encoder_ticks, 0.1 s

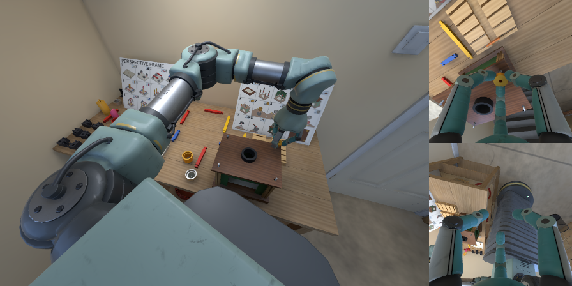R joints 4 124 -8 108 -68 89 -19, 336 -428 322, 0 29 -96, -100 0 0, 49, tips 0 -33 147, 28 16 147, -28 16 146. L joints 97 19 -92 94 -119 108 -31, 500 45 197, 0 0 -100, 32 -95 0, 20, tips 0 17 146, 15 -9 146, -16 -9 146. Torso joints 329. Base. Head 35 50. Camera 88 42 599, 52 37 -77, 57 -82 0
2093,3455,1961,3278,1279,3063,1831,49,0,-33,147,28,16,147,-28,16,146,3150,2263,997,3114,698,3282,1692,20,0,17,146,15,-9,146,-16,-9,146,329,0,0,2048,2446,2618

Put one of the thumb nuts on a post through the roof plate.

2092,3455,1962,3278,1279,3062,1831,49,0,-32,147,28,16,147,-28,16,146,3145,2263,995,3114,695,3277,1695,5,0,7,142,4,0,140,-7,-3,142,329,0,0,2048,2446,2618
